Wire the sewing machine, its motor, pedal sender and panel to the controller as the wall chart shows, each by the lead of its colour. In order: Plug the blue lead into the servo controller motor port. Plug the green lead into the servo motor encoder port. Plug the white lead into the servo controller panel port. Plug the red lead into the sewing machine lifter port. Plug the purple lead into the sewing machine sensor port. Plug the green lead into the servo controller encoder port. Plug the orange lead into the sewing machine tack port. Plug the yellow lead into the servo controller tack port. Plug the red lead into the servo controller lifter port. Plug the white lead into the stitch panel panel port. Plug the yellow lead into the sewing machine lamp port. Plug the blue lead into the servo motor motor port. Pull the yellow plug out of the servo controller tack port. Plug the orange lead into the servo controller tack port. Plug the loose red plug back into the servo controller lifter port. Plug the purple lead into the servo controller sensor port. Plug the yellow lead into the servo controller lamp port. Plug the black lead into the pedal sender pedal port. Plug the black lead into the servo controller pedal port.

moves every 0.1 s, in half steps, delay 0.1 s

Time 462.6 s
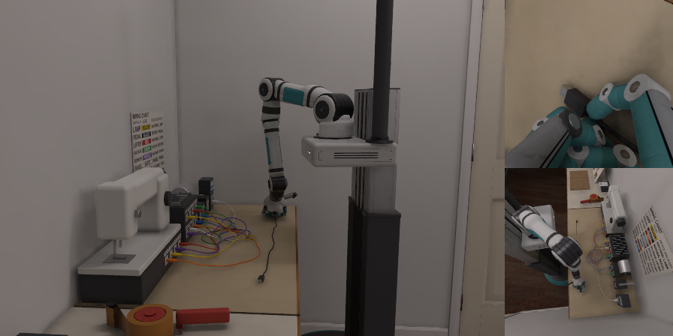C509 R522640771496574567445554436023t500526611i509497631m485482578r494507631l473491647e519492736

R501496498i493503493
R501492498
R501486498
R500482500m502500509
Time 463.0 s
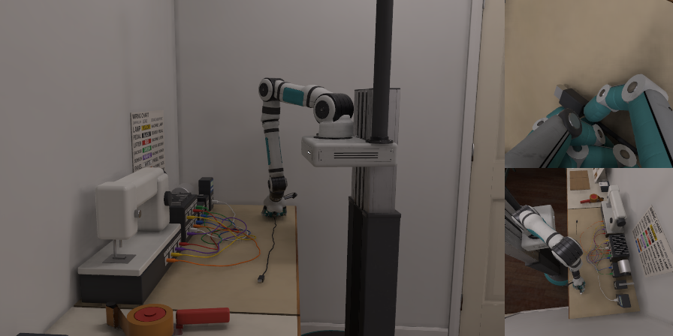C509 R522639771496574567445554436023t500525611i508496630m484481579r494506630l473491647e519491736

R502476501
R502472501m502500509
R503478499
R500488500
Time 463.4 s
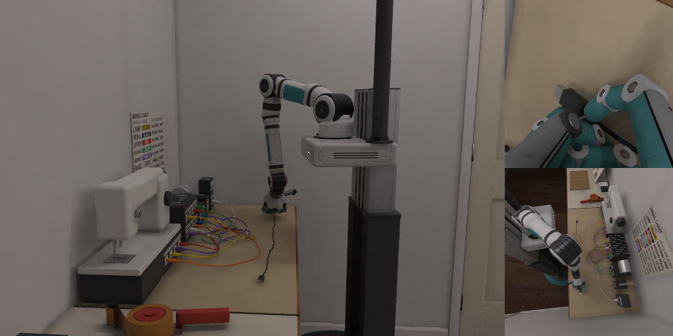C509 R522635771496574567445554436023t500525612i508496630m484481579r494506630l473491647e520487735

R501496498
hold
hold
R500482500500496500500m503502514
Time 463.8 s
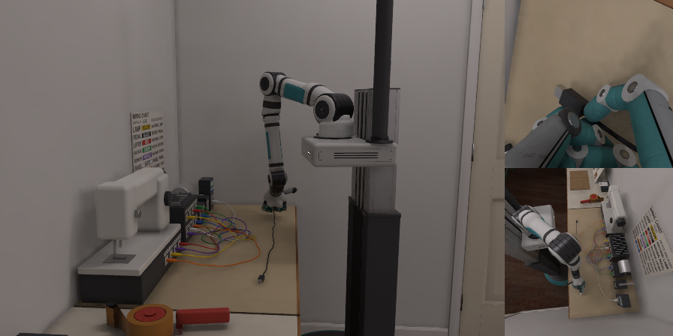C509 R522634771496574567445554436023t500525612i508496630m484481579r494506630l473491647e520485735

R496468500500490500500
R484460502498482499500m504502513
R471462502498474499500
R457472503496468498500
